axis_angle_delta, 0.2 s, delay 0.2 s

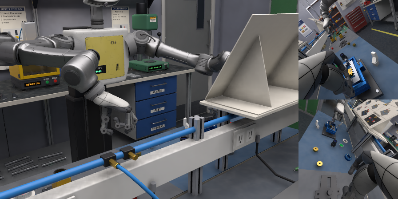R 701 -301 142, 0 0 -100, 50 87 0, 20, tips 16 26 122, 17 76 123, 7 47 80, -11 43 71. L 677 198 84, -1 -13 -99, -6 99 -13, 0, tips 18 -42 122, 19 -62 123, 7 -49 67, -11 -47 60. Camera 1452 -762 501, -76 59 -27, 62 79 -2

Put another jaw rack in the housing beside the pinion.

right position: 0.0 0.0 0.0; gripper: 2.0; thumb: 0.0 -0.1 0.0; middle: 0.0 0.0 0.0; ring: 0.0 0.0 0.0
left position: -0.4 0.3 -0.5; rotation: -0.88 -0.14 0.45 0.3; thumb: 0.2 -2.3 -1.2; index: 0.5 2.2 -1.4; middle: 0.0 0.1 0.1; ring: 0.0 0.1 0.0
